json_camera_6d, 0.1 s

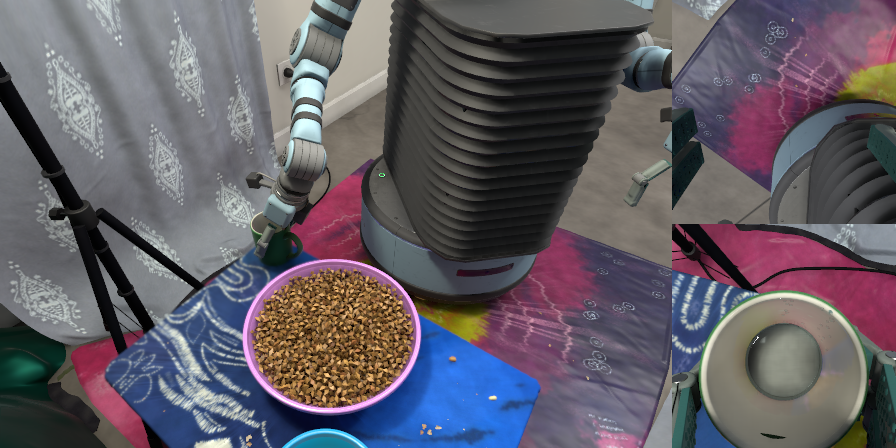R -136 28 824, -36 58 73, 38 -62 69, 77. L 571 -43 682, 3 75 66, -99 11 -8, 120. Camera 880, -3 -75 -66
{"right": {"position": [-0.136, 0.028, 0.824], "rotation": [-0.853, -0.522, -0.005, 0.377, -0.623, 0.685], "gripper": 0.077}, "left": {"position": [0.571, -0.043, 0.682], "rotation": [0.132, 0.655, -0.744, -0.991, 0.111, -0.078], "gripper": 0.120}}

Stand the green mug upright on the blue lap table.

{"right": {"position": [-0.136, 0.027, 0.823], "rotation": [-0.854, -0.521, -0.003, 0.376, -0.621, 0.688], "gripper": 0.067}, "left": {"position": [0.571, -0.043, 0.682], "rotation": [0.132, 0.655, -0.744, -0.991, 0.111, -0.078], "gripper": 0.120}}
